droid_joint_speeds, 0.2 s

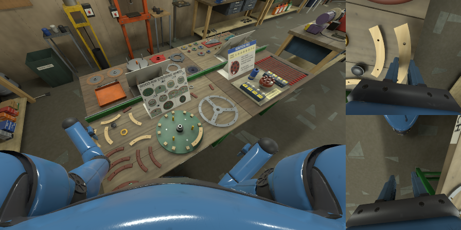R joints 50 -8 121 0 -113 0, 270 -441 102, 1 -1 -100, 77 64 0, 40. L joints 45 22 75 0 -98 -15, 426 563 57, 0 0 -100, -50 87 0, 26. Torso joints 789. Base. Camera 100 -2 848, 55 -1 -83, -2 -100 0

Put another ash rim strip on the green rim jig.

[0.01, 0.00, 0.00, 0.00, 0.00, -0.01, 0.57, 0.00, -0.01, 0.02, 0.00, -0.01, 0.00, 1.00, 0.000, 0.000, 0.000, 0.00]
